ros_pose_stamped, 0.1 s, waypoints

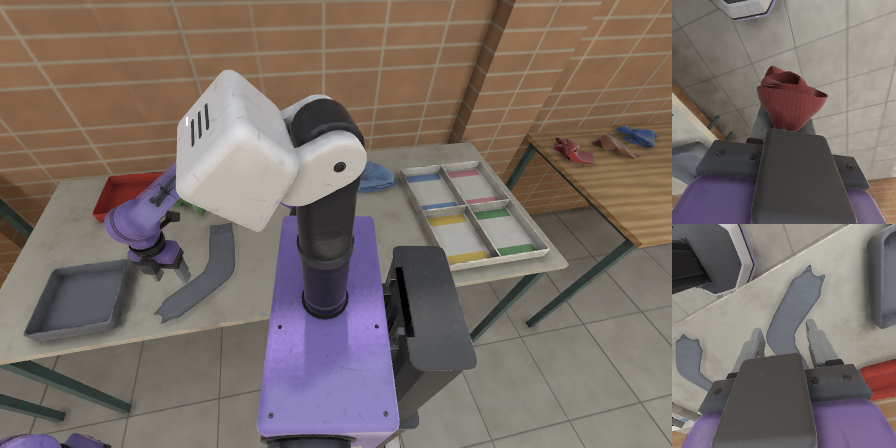R 437 -200 974, 0 0 -100, 100 -9 0, 60. L 445 192 941, 0 0 -100, 32 95 0, 29. Base. Camera 51 217 1667, -3 -65 -76, -100 2 3
right_pose: {position: {x: 0.4367, y: -0.1995, z: 0.9744}, orientation: {x: -0.738, y: -0.675, z: 0.001, w: 0.002}}
right_gripper: {position: 0.0603}
left_pose: {position: {x: 0.4453, y: 0.1924, z: 0.9411}, orientation: {x: 0.161, y: 0.987, z: -0.001, w: 0.001}}
left_gripper: {position: 0.0287}
base: {forward: 0.0000, left: 0.0000, turn_left: 0.000}

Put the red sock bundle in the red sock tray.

right_pose: {position: {x: 0.4361, y: -0.2007, z: 0.9740}, orientation: {x: -0.741, y: -0.672, z: 0.001, w: -0.001}}
left_pose: {position: {x: 0.4453, y: 0.1918, z: 0.9413}, orientation: {x: 0.162, y: 0.987, z: -0.003, w: 0.001}}
left_gripper: {position: 0.0302}
base: {forward: 0.0003, left: 0.0000, turn_left: 0.030}
